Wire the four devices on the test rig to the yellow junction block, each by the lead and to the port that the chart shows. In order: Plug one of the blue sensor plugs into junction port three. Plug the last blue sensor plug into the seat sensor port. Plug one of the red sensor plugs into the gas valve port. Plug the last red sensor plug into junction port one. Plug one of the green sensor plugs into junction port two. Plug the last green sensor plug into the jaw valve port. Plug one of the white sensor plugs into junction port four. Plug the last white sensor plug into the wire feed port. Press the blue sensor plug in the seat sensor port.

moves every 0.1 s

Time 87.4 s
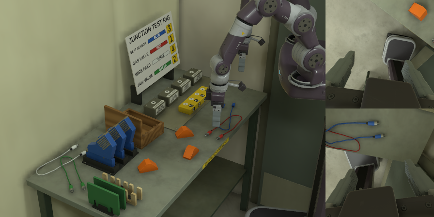C531 R601786823501600500516500599094e611660818 L556770678499600500516500599094e594654687

R501499500 L501499500
B498501506
B494504521
B489507537
B487508544
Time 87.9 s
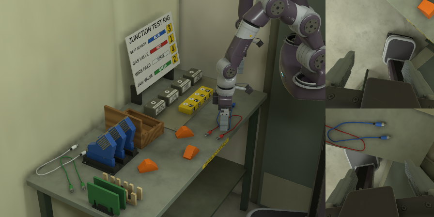C531 R598787816501600499509501600094e609660813 L563770668500600499509501600094e599654681

B488507538
B493505522
hold
hold
hold
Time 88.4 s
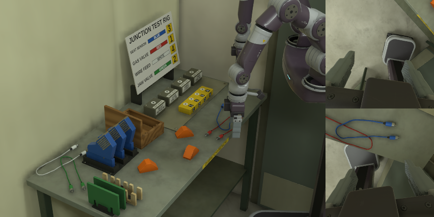C531 R596786810501600500503500600094e607660806 L570770660499600500503500600094e607654674

hold
hold
hold
R502499499
hold
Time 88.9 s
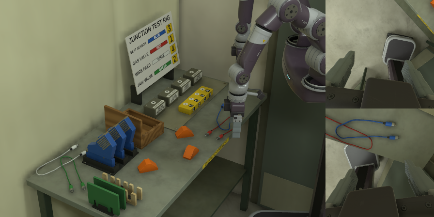C531 R597786809501600500503500600094e607660806 L571770660499600500503500600094e607654674

hold
hold
R502501500 L502501500
R502506500e500507500 L502506499e500507500
R501513500e500515500 L502513500e500515500
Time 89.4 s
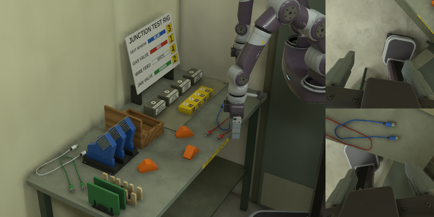C531 R597789810501600500503500600094e607661806 L570772660499600500503500600094e606655674

R501520500e499520500 L501520500e499521500
R501524500e497525501 L500524500e497524499
R500524500e498525501 L500524500e498524499
R501523500e499523500 L501522500e499522500
R502521500e500522500 L502520500e500521500
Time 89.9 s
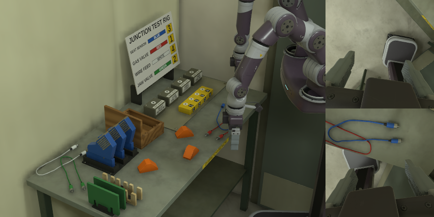C531 R596802810501600500503500600094e606674807 L570785660500600500503500600094e606667674

R501519500e500521500 L502520500e500521500
R501519500e500520500 L501519500e500521500
R501520500e500520500 L501519500e500521500
R501521500e500521500 L501520501e500521500
R501520500e500521500 L501521501e499522500
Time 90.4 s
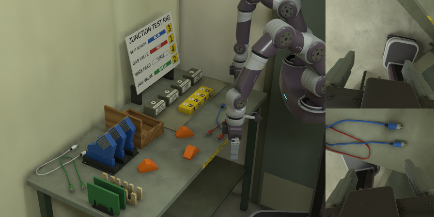C531 R597813810501600500503500600094e606685807 L570796660499600500503500600094e606679674

R501519500e501520500 L501520500e500521500
R501520500e500521500 L501520500e500521500
R501519500e501520500 L501518500e501520500
R501514500e504516499 L501514500e503517501
R501507500e504509499 L501507500e503511501
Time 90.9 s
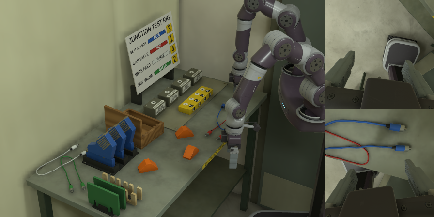C531 R597822810501600500503500600094e607695806 L570806660499600500503500600094e606689674

hold
hold
hold
hold
L501500500
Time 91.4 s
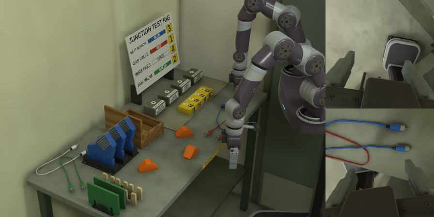C531 R597822810501600500503500600094e607696806 L570806660499600500503500600094e607690674

R500501501500498498466 L504500507500498499466
R500502502500496494500 L508500520500494496500
R499502503500493491500 L513499534500491493500
R498502503501489489500 L517499545501488490500
R498502504501487489500 L519499551502486489500
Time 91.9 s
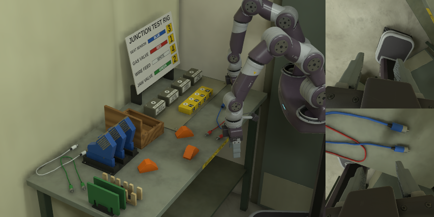C531 R596823810513599501492500600060e604699805 L575806673509600500491500600060e606689681

R498501504502487489500 L520500553502485489500
R498500504502486490500 L520499553503485489500
R498499504503486491500 L519499554504485490500
R497498505503486492500 L519499554505485490500
R496498505503485492500 L519499554505485490500
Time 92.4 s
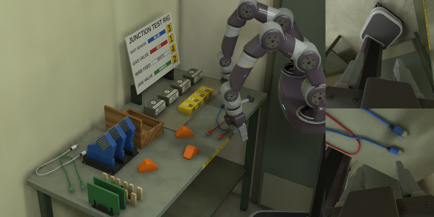C531 R594823813531594512464500593060e599703802 L586806705528595511461501592060e604690695

R496498505503485492500 L519499554506485490500
R496498505504485493500 L518499555507484490500
R495497505505484494500 L518498555508484490500
R494497505505484494500 L518498555508484491500
R494497505505485494500 L517498555508485492500
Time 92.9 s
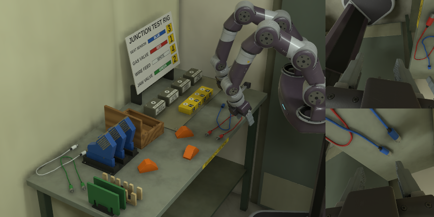C531 R591822816537589527441500581060e595706797 L594805731538589527439501579060e603693707

R494498505505485494500 L516498555509485492500
R493498506505485495500 L516498555510484492500
R494499506505485495500 L516498555510484493500
R494501505506485496500 L515497555510484493500
R493502505507485496500 L515497554510484494500
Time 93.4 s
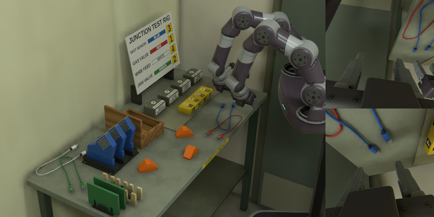C531 R587822820534581547419500559060e592710792 L603805764538576553418501557060e605697718

R493505505507486496500 L515498554511484495500
R494507505507487496500 L514498554511484495500
R495510504506487497500 L513497553511485496500
R496513503506489498500 L512497549510486497500
R498515502505491498500 L510497540509488498500
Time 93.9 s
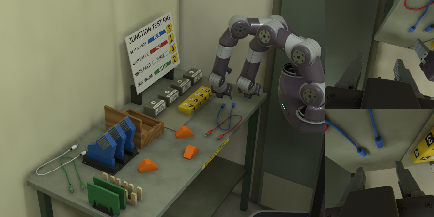C531 R583828823527573563408500539060e588719787 L611804792527563573406501534060e612703731

R499513501504494499500 L507498529507491499500
R500508500502496500500 L504499517504495499500
hold
L501499501501499500500
hold
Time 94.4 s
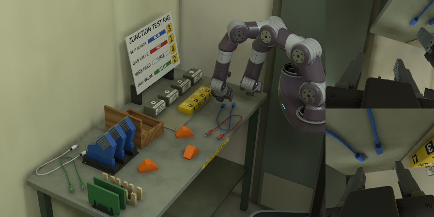C531 R583831823524571566406500535060e587723785 L612804799523559577404501528060e615705736

R501499499 L501499499
hold
hold
R501498498 L501498498
hold
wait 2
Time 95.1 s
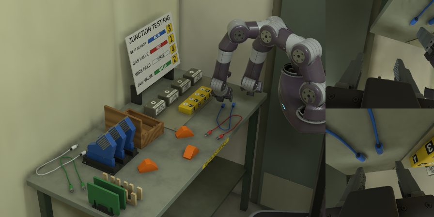C531 R583831823524571566406500535060e587723785 L612803798523559578404501528060e615705735

R499507501501501500472 L501499500500500501534
R498516503501502500500
R499518502
R499516501500501500500
R500513500
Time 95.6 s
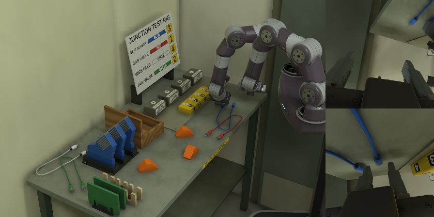C531 R582838824526570566407500537032e585731786 L612803798523559578404500528094e615705735

R501509499
R501505499
R501501499
hold
hold
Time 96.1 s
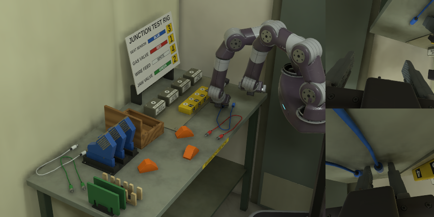C531 R582841824526570566407500537032e584733786 L612803798523559578404500528094e615705735

hold
R501499499500500500468
hold
hold
hold
R499494501499500501500 L498505502
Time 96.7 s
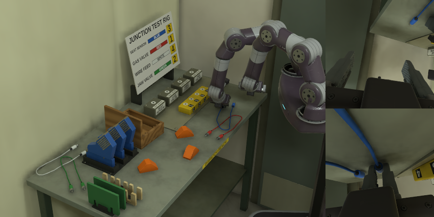C531 R582841824526570566407500537014e584733786 L612803798523559578404500528094e615705735

R495486504495501502500 L493513509
R487480509492501503500 L488522517499500500500
R477476515491501504500 L484529524498500501500
R470478518490502504500 L480531529498499502500
R466483517490502504500 L478529531497499502500
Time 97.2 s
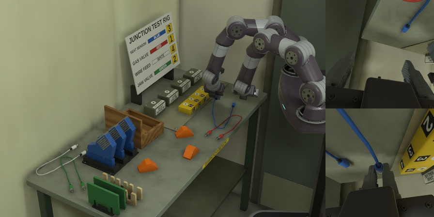C531 R572832830523581554408500539014e587721795 L605816809523561576404500528094e610718743

R464489512491502504500 L477528532496498502500
R465493507491501505500 L476529531495498502500
R469495504492501505500 L479530527494498503500
R473496503493501504500 L484531522494497503500
R480496503495501503500 L489528514496497502500
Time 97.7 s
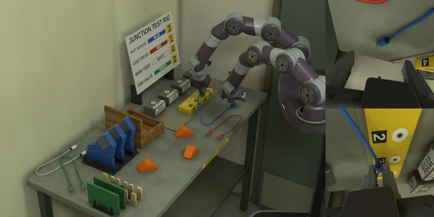C531 R554828834519590540409501542014e585721802 L594833825519569570404500526094e607736752

R487495502 L495523506497498502500
R494496501499500501500 L499514502
R498497499 L500505500
hold
R501499499
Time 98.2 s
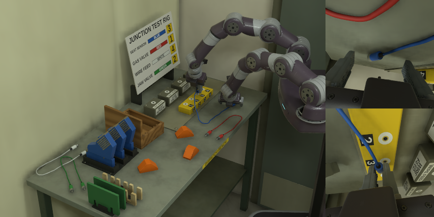C531 R550827835517591537409500542014e585722803 L592840827517571569403499525094e607743754

hold
L501499499500503500500
L502499499500507500500
L504499498500510500500
L504498499500513500500
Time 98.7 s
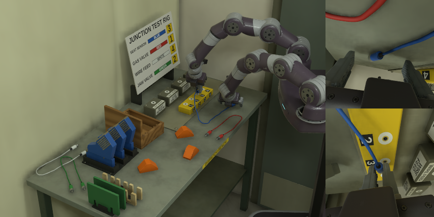C531 R550827835517591537409500542014e585722803 L592840827523571567406499533094e606744754

L504499498500513499500
L503499497500512499500
L503499498501511500500
L503499499501509500500
L503499498500507500460
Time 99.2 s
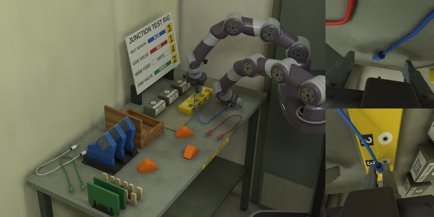C531 R550827835517591537409500542014e585722803 L594840827537570560415500553094e603750753

L502498498500505500460
L502500498500504500460
L501502499500502500485
L501503499
L501501499
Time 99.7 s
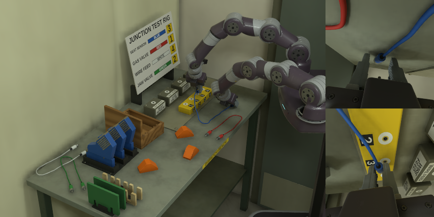C531 R550827835517591537409500542014e585722803 L594840826541571558418500558039e603753753

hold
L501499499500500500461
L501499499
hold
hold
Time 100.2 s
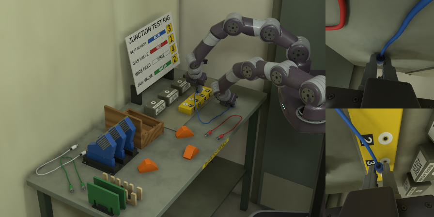C531 R550827835517591537409500542014e585722803 L594841826541571558418500558015e603753753

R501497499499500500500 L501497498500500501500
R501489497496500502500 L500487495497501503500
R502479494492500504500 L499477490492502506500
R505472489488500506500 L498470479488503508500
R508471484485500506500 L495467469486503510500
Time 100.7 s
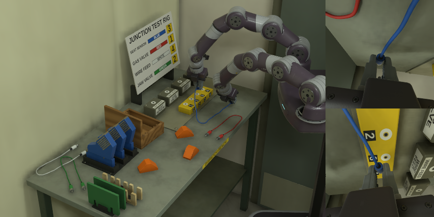C531 R551820833512595527409500542014e589713805 L593833822536579550419500559016e604740753

R509474480485500506500 L492469461485504511500
R509478478486500506500 L490473456484504511500
R508482476486500506500 L487476453484504511500
R508484474487500506500 L485477451484504512500
R508486472487500506500 L483479450485504512500
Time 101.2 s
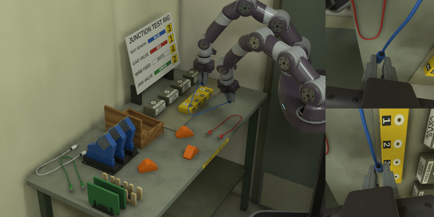C531 R555810821501600503409500542014e599699806 L586819799520595525423499564014e607715747

R507487471487500505500 L481480450485504512500
R506489470487500505500 L479481449484503512500
R504490469488500505500 L477482450485503513500
R502490469488500505500 L476483451485503513500
R501490469488500505500 L475483451485503513500
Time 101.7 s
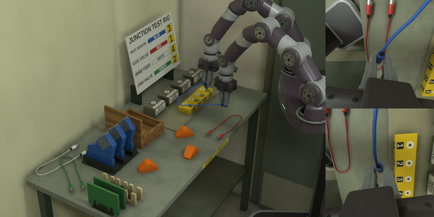C531 R557804805491598481409500542014e604693804 L575809773499600500428499569014e609702739

R500490468489500505500 L473482452485503513500
R499490468490500505500 L472481454486503514500
R499489470490500504500 L473481457487503513500
R500488473491500504500 L477481462488503512500
R500489479493500503500 L483484471490502510500
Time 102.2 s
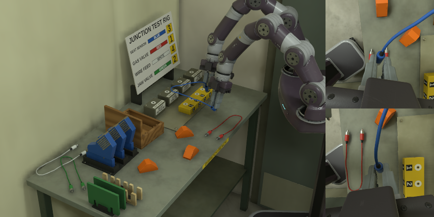C531 R557800791484593466409500542014e607691800 L561801752478596480431500573014e610695732

R501491485496500502500e501494497 L489487480493501507500e501499498
R502495492498500501500e500496499 L495493488496500504500e500497499
R501498497e499499500 Le499499500
hold
hold
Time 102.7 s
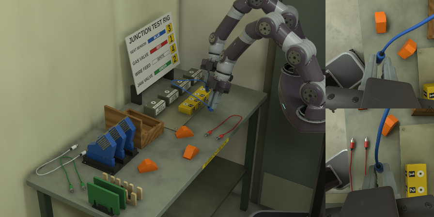C531 R557797786482590461409500542014e608689799 L557797745470591472432500574014e611694730

hold
hold
hold
hold
B500500496
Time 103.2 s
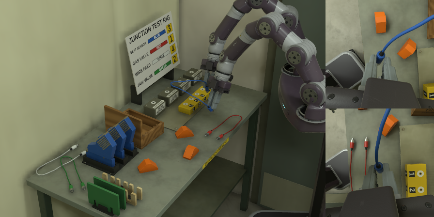C531 R557797786482590461409500542014e608689799 L557797745470591472432500574014e611694730

B501502488
B501503476
B502504464
B502505454
B503507445
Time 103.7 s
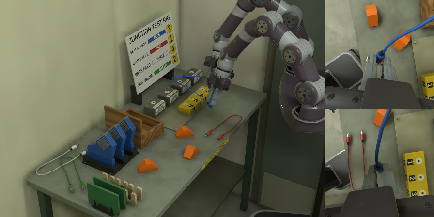C531 R561797796478590463414500552014e613689804 L557797755467591476440500580014e609694735

B504508437
B504508431
R500499498 B504508426
B504509422
B505509421
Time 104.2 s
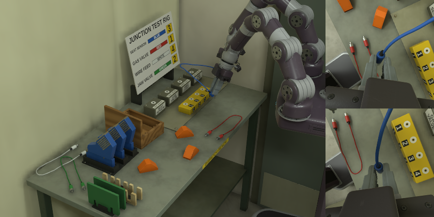C531 R577797818469590470431500572014e630689812 L563797780462591485463500593014e608694747

B505509422
B504509424
B504508428
B504508434
B503507441
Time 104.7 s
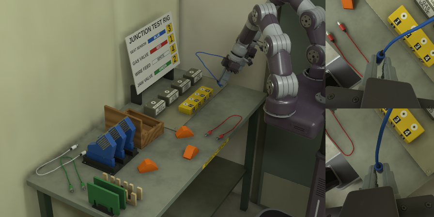C531 R600797837462590480453500588014e648689817 L575797804459591496490500599014e609694760

B503506450
B502505460
B501503470
B501502481
hold
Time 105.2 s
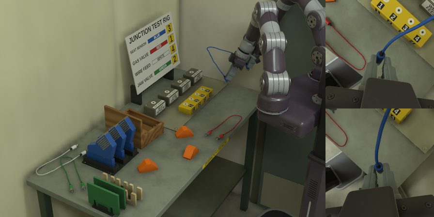C531 R612797843460590485466500594014e658689817 L584797814459591501504500600014e611694766

hold
B500500500
hold
R495500498500500501500 L494500498500500501500
R484504497499500503500 L479503497500500504500
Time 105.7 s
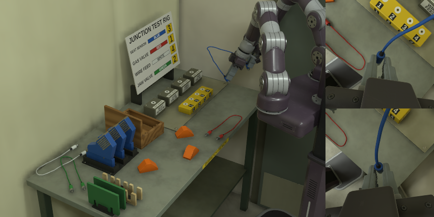C531 R612797843459590485466500594014e658689817 L584797814459591502504500600014e611694766

R471507497499501504500 L463506496501500506500
R462508497498501506500 L451508496501500508500
R458507496498501507500 L445507495501500509500
R457505496499501507500 L443506495501501510500
R458503496499501507500 L443503495501501510500
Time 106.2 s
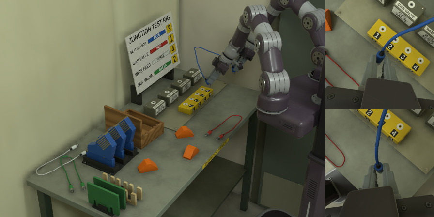C531 R593802842451585483467500594014e648697819 L558802813447585502504500600014e600699768

R459502496498501507500 L443501495501500510500
R460503496498501507500 L443500495501500510500
R461503497499501507500 L443499495501500509500
R461503497499501506500 L443499495501500508500
R462505496499501506500 L444500495501500508500
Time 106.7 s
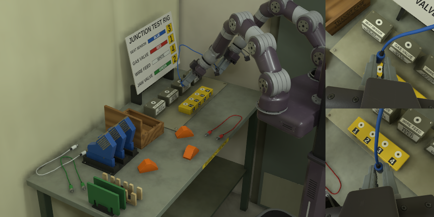C531 R571804840442579481468500595014e638706820 L527803811435576503504500600014e586707767

R463508496499501506500 L444501495500501509500
R464510497499501506500 L444503494500501509500
R467515497498501506500 L447508495501500508500
R471522497499501506500 L453515496501500508500
R479525498499501505500 L465519496501501507500
